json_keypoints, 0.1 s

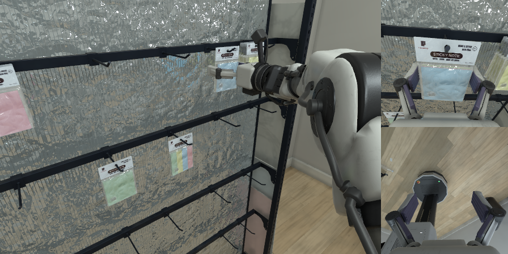R 563 -248 1172, 0 0 -100, 0 -100 0, 96. L 848 397 1235, 71 71 0, 71 -71 0, 83. Camera 168 375 1383, 88 15 -44, 16 -99 -2
{"right": {"points": [563.4, -248.1, 1292.3, 563.1, -190.1, 1172.3, 563.1, -306.1, 1172.3]}, "left": {"points": [762.5, 312.0, 1234.8, 883.7, 360.2, 1235.0, 811.5, 432.9, 1235.1]}}

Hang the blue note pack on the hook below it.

{"right": {"points": [563.5, -248.1, 1292.2, 563.3, -190.1, 1172.2, 563.3, -306.1, 1172.2]}, "left": {"points": [755.4, 305.5, 1236.3, 873.2, 357.4, 1236.0, 807.3, 423.3, 1236.2]}}
